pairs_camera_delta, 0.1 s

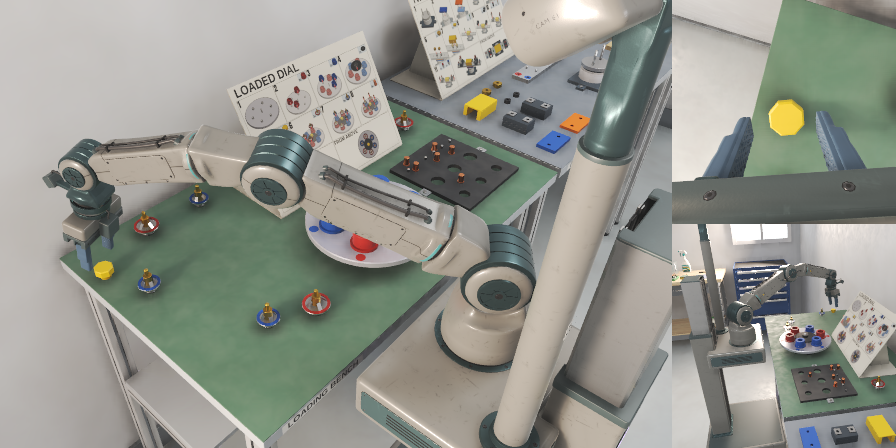R -462 57 1204, -18 70 69, 36 -60 71, 54. Base. Camera 885, 0 -76 -64

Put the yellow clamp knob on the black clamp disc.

position x=+2 y=+13 z=+13 rotation rx=-0.9 ry=+1.1 rz=-2.1
